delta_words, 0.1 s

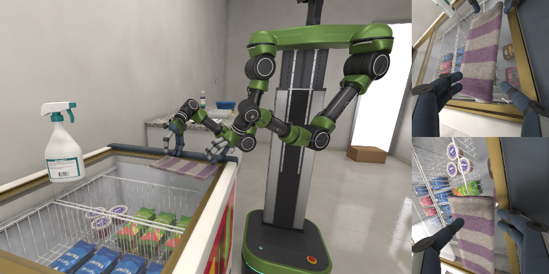R -148 281 802, -18 91 -37, 40 41 82, 58, tips 0 -37 145, 12 37 146, -12 38 146. L 25 278 720, -71 66 -26, 30 61 74, 67, tips 0 45 146, 12 -39 146, -12 -39 147. Camera 1163, 0 25 97, 100 -1 0

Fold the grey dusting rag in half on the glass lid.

R up 49 away 13 tipaway 1 tipleft 2 open 8t500500500i500510500m500503500 L right 2 up 40 away 19 tipaway 1 ccw 4 open 4t500502500i500500500m500500500
